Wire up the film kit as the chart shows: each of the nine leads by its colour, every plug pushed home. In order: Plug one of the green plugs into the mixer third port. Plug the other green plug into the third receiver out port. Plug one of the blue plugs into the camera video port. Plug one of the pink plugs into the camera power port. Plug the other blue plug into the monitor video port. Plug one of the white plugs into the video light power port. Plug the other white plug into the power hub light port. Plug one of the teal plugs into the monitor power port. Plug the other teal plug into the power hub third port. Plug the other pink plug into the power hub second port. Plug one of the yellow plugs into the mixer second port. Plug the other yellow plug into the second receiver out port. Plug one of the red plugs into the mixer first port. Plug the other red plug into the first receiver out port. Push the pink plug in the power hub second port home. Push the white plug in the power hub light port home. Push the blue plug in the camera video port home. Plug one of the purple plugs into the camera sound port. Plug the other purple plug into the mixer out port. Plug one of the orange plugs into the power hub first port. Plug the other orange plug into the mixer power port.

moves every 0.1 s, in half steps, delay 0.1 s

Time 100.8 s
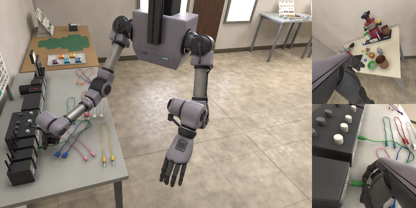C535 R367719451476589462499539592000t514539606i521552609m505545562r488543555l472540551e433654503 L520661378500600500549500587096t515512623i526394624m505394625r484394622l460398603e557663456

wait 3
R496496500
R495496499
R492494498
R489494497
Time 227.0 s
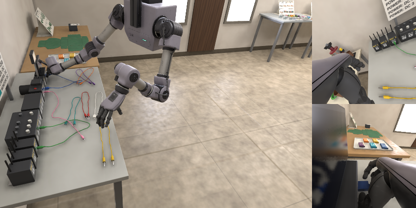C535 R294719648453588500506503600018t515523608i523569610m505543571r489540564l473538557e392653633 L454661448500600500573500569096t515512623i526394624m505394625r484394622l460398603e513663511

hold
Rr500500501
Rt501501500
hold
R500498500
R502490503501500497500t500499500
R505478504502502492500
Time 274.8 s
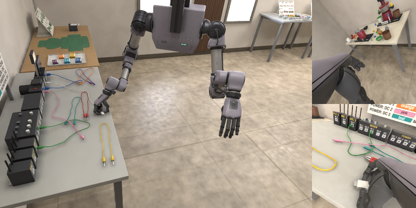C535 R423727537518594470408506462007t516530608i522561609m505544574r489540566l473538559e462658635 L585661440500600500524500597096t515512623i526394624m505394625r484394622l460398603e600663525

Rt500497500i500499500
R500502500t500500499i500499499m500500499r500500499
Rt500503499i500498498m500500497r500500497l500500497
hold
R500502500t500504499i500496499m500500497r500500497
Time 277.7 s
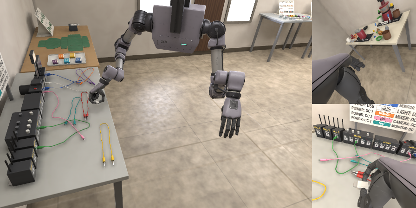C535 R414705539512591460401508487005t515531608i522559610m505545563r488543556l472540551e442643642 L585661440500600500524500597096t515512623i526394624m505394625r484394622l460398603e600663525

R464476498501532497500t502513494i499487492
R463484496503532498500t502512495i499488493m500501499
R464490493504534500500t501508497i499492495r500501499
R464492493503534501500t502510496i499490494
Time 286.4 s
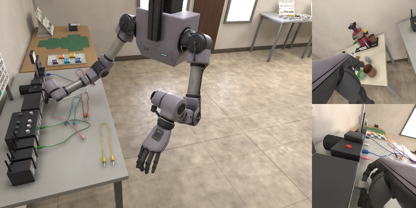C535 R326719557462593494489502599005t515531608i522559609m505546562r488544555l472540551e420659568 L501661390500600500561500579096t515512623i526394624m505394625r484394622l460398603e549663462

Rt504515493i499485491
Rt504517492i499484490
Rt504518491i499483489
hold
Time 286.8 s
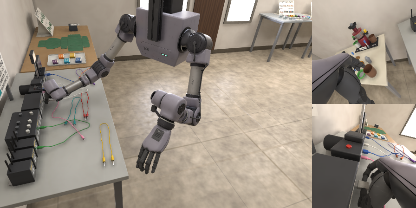C535 R326719557462592494489502599005t515531608i522558609m505546562r488544555l472540551e420659568 L501661390500600500561500579096t515512623i526394624m505394625r484394622l460398603e549663462

hold
hold
R496498498
hold
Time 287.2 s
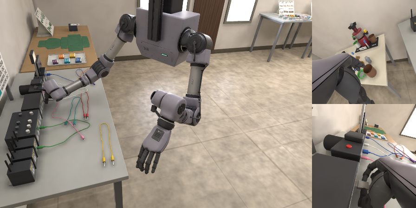C535 R326719557462592494489502599005t514532608i522558609m505546562r488544555l472540551e419659568 L501661390500600500561500579096t515512623i526394624m505394625r484394622l460398603e549663462

R494498497
hold
R491496496
hold
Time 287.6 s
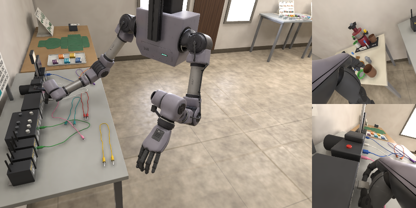C535 R326719557463593494489502599005t514532608i522558609m505546562r488544555l472540551e419659568 L501661390500600500561500579096t515512623i526394624m505394625r484394622l460398603e549663462

R488494495
hold
R488494495500500500500
R487494494
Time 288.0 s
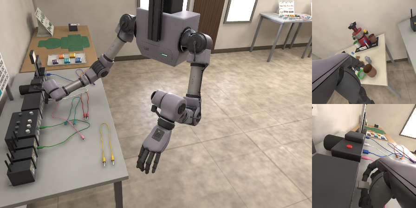C535 R326719557463593495489501599005t513532608i522558609m505546562r488544555l472540551e419658567 L501661390500600500561500579096t515512623i526394624m505394625r484394622l460398603e549663462

R486492492
R484492493
Rt508517492
R482494492
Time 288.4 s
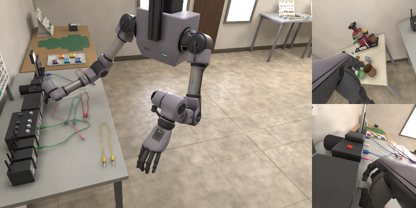C535 R326719557463593495489501599004t512532607i522558609m505546562r488544555l472540551e418658567 L501661391500600500561500579096t515512623i526394624m505394625r484394622l460398603e549663462

hold
R479494492
R494496497t505517492
hold
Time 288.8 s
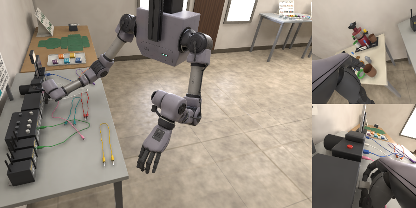C535 R325719556463593495489502599004t513532608i522558609m505546562r488544555l472540551e418658567 L501661391500600500561500579096t515512623i526394624m505394625r484394622l460398603e549664462

R494496497
hold
hold
hold
R494494494
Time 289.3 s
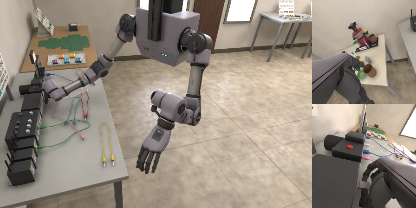C535 R325719557463593495489502599004t513532608i522558609m505546562r488544555l472540551e419658567 L501661390500600500561500579096t515512623i526394624m505394625r484394622l460398603e549663462

R496492493500502500500
R497492495500504500500
R497494495
hold
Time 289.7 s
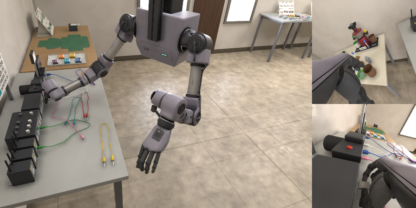C535 R325719556463593495491502600004t512532608i522558609m505546562r488544555l472540551e418658567 L501661390500600500561500579096t515512623i526394624m505394625r484394622l460398603e549664462

R494496494
R491496493
R491494493
R490494492
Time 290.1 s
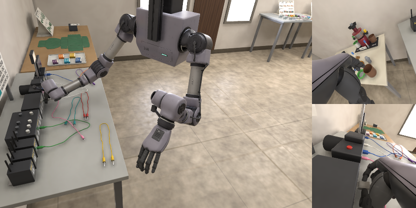C535 R325719556463593495491502600004t512532608i522558609m505546562r488544555l472540551e418658566 L501661390500600500561500579096t515512623i526394624m505394625r484394622l460398603e549663462

R490494492
R488492491
hold
R485490490
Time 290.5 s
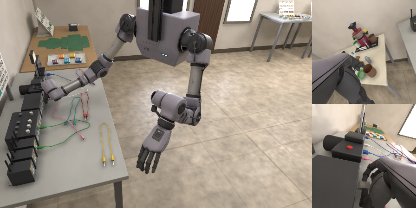C535 R325719556464593496491501600004t512533608i522558609m505546562r488544555l472540551e418658565 L501661391500600500561500579096t515512623i526394624m505394625r484394622l460398603e549663462

R484490489
R483490487
R481490488
hold
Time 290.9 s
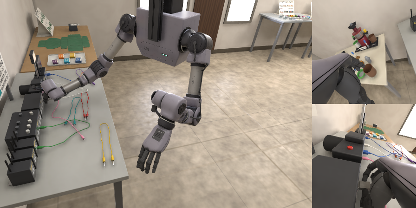C535 R325718556464593496492501600004t511533607i522558609m505546562r488544555l472540551e417657565 L501661391500600500561500579096t515512623i526394624m505394625r484394622l460398603e549663462

R484490489
R481490488
hold
R494496497500500500500
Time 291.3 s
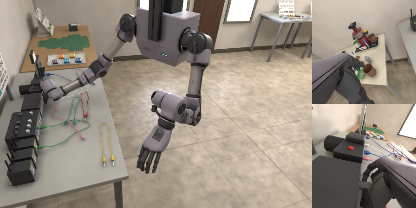C535 R324718556464593496492501600004t511533607i522558609m505546562r488544555l472540551e417657564 L501661391500600500561500579096t515512623i526394624m505394625r484394622l460398603e549663462

hold
hold
hold
hold
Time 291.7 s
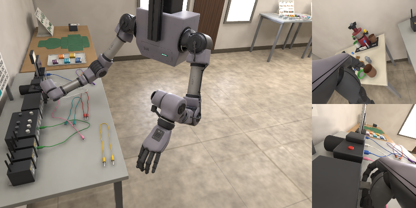C535 R324718556464593496492502600004t511533608i522558609m505546562r488544555l472540551e417657565 L501661390500600500561500579096t515512623i526394624m505394625r484394622l460398603e549663462

Rt508517491
R497498499
hold
hold
hold
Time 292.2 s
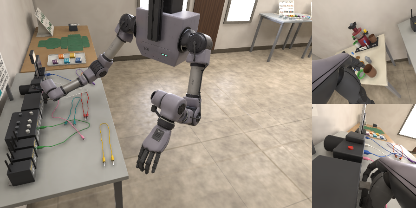C535 R325718556464593495492502600004t512532608i522558609m505546562r488544555l472540551e417657565 L501661390500600500561500579096t515512623i526394624m505394625r484394622l460398603e549663462

hold
R497498499
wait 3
Rt505512495i499488494
Rt501503499i500497499
Rt500499500i500501500
hold
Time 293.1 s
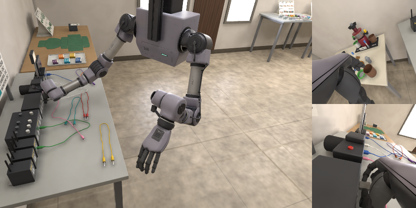C535 R325718556464593496492501600005t512532608i522559610m505546562r488544555l472540551e417657565 L501661390500600500561500579096t515512623i526394624m505394625r484394622l460398603e549663462

Rt500499500
Rt500499500i500501500
R500500500t500496500i500503499
Rt502493500i501508500m500499504r500498504l500499503
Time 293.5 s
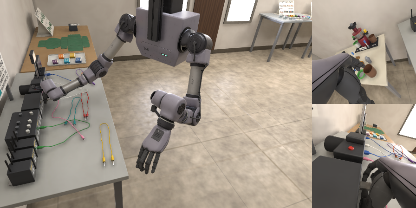C535 R324718556464593496492501600008t511530608i522561609m505546562r488544555l472540551e417657565 L501661390500600500561500579096t515512623i526394624m505394625r484394622l460398603e549663462

Rt503495500i501507500m500499506r500499505l501498505
Rt503498500i500504500r500499505l501498506
R503500501m500500506r500499506l500499505
R505498501m500500505l500499504
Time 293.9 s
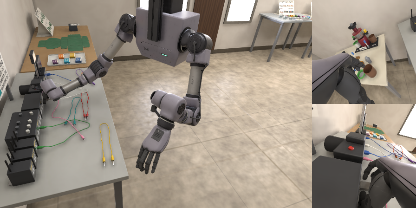C535 R325718556464593496492501600016t515525608i523567609m505544569r488542561l473538557e417657565 L501661390500600500561500579096t515512623i526394624m505394625r484394622l460398603e549663462

R509498504m500499505r500499504
R512498505r500499502
R517500506r500499502
R522504510m500500501
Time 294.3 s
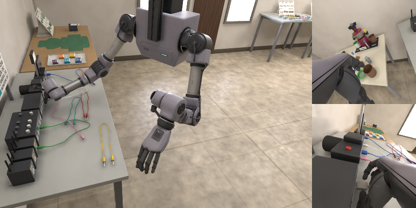C535 R327718557464593496492501600015t515525608i523567609m505543574r489540566l473537559e419659568 L501661390500600500561500579096t515512623i526394624m505394625r484394622l460398603e549663462

R522504510
R511502507
hold
hold
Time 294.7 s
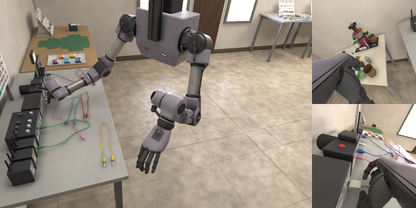C535 R330718558464593496492501600015t515525608i523567609m505543574r489540566l473537559e422660572 L501661390500600500561500579096t515512623i526394624m505394625r484394622l460398603e549663462

hold
hold
R502502499t501502501i500498501
R502504499t501505501i500496501
Ri500495500
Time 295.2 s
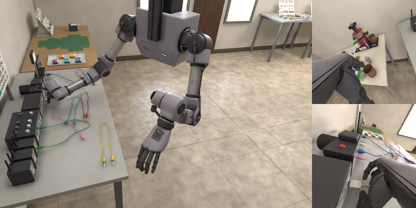C535 R330719558464593496492501600014t515526608i523566610m505543574r489540566l473537559e422660571 L501661390500600500561500579096t515512623i526394624m505394625r484394622l460398603e549663462

Rt500503500i499495500
Rt500502500i500495500
R502500499i500495500
Rt500502500i500495500
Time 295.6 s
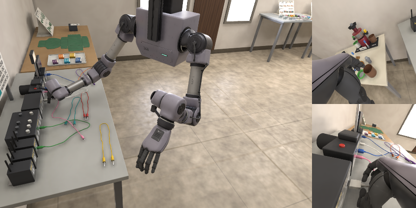C535 R330719558464593496492501600005t516531609i522559610m505543574r489540566l473537559e422660571 L501661390500600500561500579096t515512623i526394624m505394625r484394622l460398603e549663462

Rt500503500i500495500
Rt500504500i500495500
R497500499t500504500i500495500
Rt500504499i500495499
